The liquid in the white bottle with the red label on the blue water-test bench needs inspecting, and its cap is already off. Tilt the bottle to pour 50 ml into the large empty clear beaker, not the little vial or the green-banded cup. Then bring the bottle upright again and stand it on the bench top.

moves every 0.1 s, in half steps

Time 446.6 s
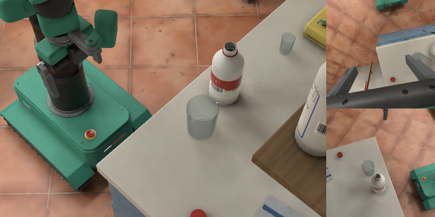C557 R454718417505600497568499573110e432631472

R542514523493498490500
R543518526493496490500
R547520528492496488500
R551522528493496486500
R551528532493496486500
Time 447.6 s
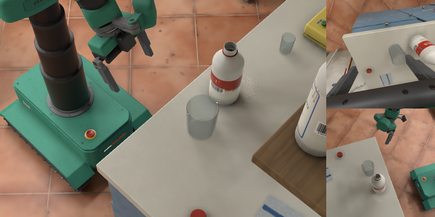C557 R483735433532593483560494580110e435634483

R553538537488494479500
R553538537488492479500
R553538537488492477500
R551538537488492477500
R549536533487492476500
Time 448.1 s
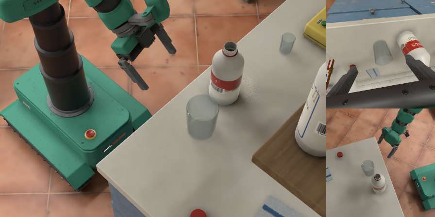C557 R498745442551582475553493584110e432644482

R548536535487492476500
R547534532486492474500
R545534531486492474500
R540530527487492476500
R539526524487492476500
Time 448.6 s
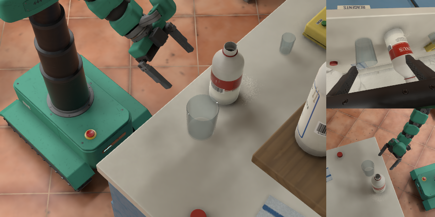C557 R510755450569565469546493589110e424665475

R536524523487492476500
R532520521487492476500
R529516518487492476500
R526514516487494476500
R524514515489494480500
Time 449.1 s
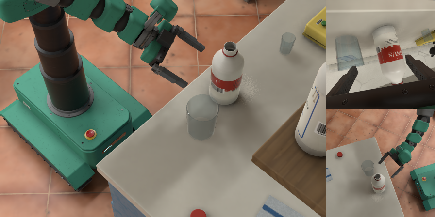C557 R519761456583545467539496592110e416693471

R521508512489494480500e511546485
R519508511490494482500e514538489
R519506511491494485500e508542493
R515504507491496485500e508536493
R512502508492496488500e510524492
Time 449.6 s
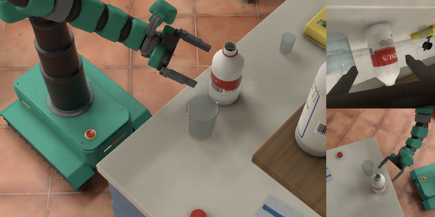C557 R524763458590530469533498594110e418704469

R508498506494496489500e510514492
R507500503495498491500e519510491
R505502502496498494500e519502491
R503498503
R501498503499500497500
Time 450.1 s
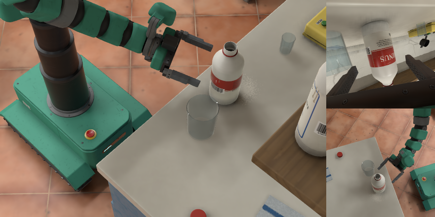C557 R525763459593523470531500595110e422706466

Re511494496
hold
hold
R500498500500500500500
R500498500
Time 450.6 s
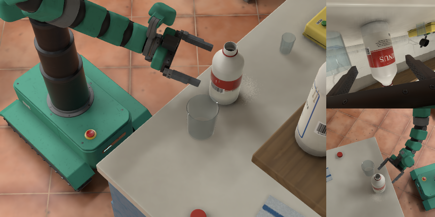C557 R526763459593522470531500595110e424705466

hold
hold
hold
hold
hold
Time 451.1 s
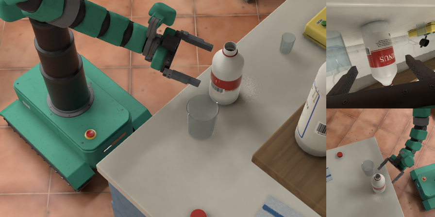C557 R526763459593522470531500595110e424705466

hold
hold
hold
hold
hold
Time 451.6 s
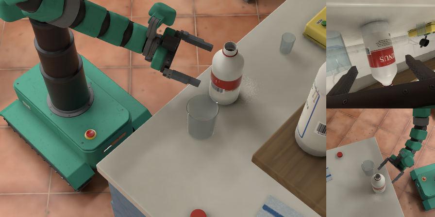C557 R526763459593522470531500595110e424705466

hold
hold
hold
hold
hold
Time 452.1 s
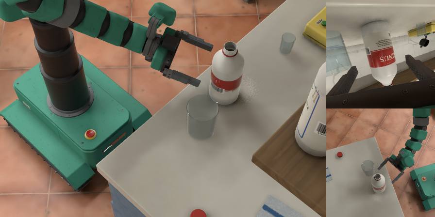C557 R526763459593522470531500595110e424705466

hold
hold
hold
hold
hold
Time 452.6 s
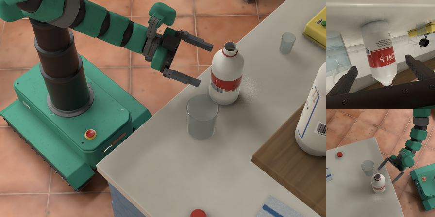C557 R526763459593522470531500595110e424705466

R502498501
R505498498
R511500496
R516502494
R521504492
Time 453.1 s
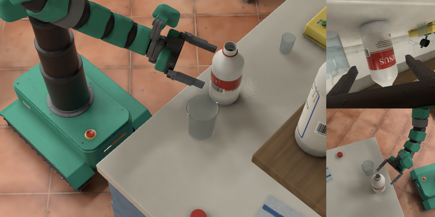C557 R529764458593522470531500595110e427705466

R526504492500500500497
R528504491
R530504492500502500493e557484500
R530504492
R528504491497500501497
